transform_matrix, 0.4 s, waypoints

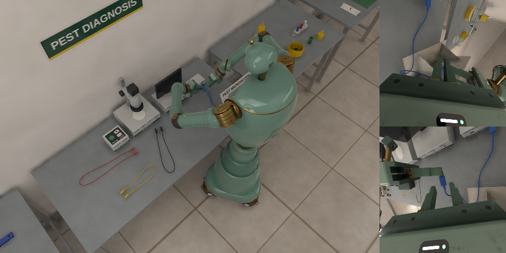R 398 -23 237, 26 48 -84, 0 -87 -50, 32. L 441 5 204, -17 -85 -49, 0 -50 87, 7. Base. Camera -466 962 1854, 38 -36 -85, -68 -73 0
right matrix: 0.966 -0.001 0.259 0.398 -0.130 -0.866 0.483 -0.023 0.224 -0.500 -0.837 0.237; gripper: 0.032
left matrix: 0.985 -0.001 -0.174 0.441 -0.151 -0.500 -0.853 0.005 -0.086 0.866 -0.492 0.204; gripper: 0.007
base: 0.000 0.000 0.000

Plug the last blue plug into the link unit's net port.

right matrix: 0.966 -0.001 0.259 0.398 -0.130 -0.866 0.482 -0.022 0.224 -0.499 -0.837 0.237
left matrix: 0.985 -0.001 -0.174 0.441 -0.151 -0.499 -0.853 0.005 -0.086 0.866 -0.492 0.204; gripper: 0.000
base: 0.000 0.041 0.000
